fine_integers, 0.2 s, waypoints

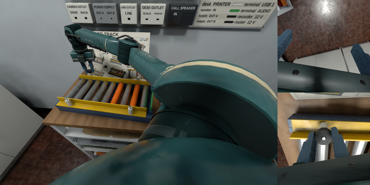R 625 -342 103, 0 -1 -100, -76 -65 0, 28. L 434 340 256, 0 0 -100, 0 100 0, 110. Base. Head -56 45. Camera 76 -67 454, 40 -58 -71, -83 -56 0
62536,-34223,10349,28532,-13055,55,2787,43358,34042,25644,34,31410,-16,11000,0,0,0,-9706,7857

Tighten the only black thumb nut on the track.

62499,-34138,10353,25307,-18614,-75,1556,43292,34033,25674,28,31405,-20,11000,-5,0,0,-9678,7856
